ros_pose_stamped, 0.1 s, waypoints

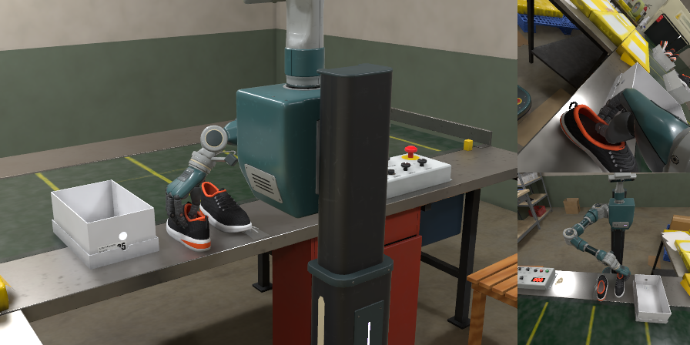R 470 52 64, 0 0 -100, -9 100 0, 2, tips 16 37 124, 21 54 125, 4 54 125, -13 51 122, -28 51 110. Camera -923 753 696, 79 -53 -31, -56 -83 -1
pose: {position: {x: 0.4701, y: 0.0520, z: 0.0637}, orientation: {x: -0.045, y: 0.999, z: 0.002, w: 0.000}}
gripper: {position: 0.0019}
thumb: {thumb_x: 0.0158, thumb_y: 0.0369, thumb_z: 0.1241}
index: {index_x: 0.0215, index_y: 0.0538, index_z: 0.1249}
middle: {middle_x: 0.0043, middle_y: 0.0537, middle_z: 0.1251}
ring: {ring_x: -0.0127, ring_y: 0.0508, ring_z: 0.1219}
little: {little_x: -0.0281, little_y: 0.0514, little_z: 0.1096}

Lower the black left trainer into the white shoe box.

pose: {position: {x: 0.4701, y: 0.0520, z: 0.0838}, orientation: {x: -0.040, y: 0.999, z: 0.000, w: -0.002}}
gripper: {position: 0.0000}
thumb: {thumb_x: 0.0172, thumb_y: 0.0552, thumb_z: 0.1170}
index: {index_x: 0.0203, index_y: 0.0451, index_z: 0.1218}
middle: {middle_x: 0.0040, middle_y: 0.0499, middle_z: 0.1233}
ring: {ring_x: -0.0127, ring_y: 0.0480, ring_z: 0.1206}
little: {little_x: -0.0275, little_y: 0.0521, little_z: 0.1096}
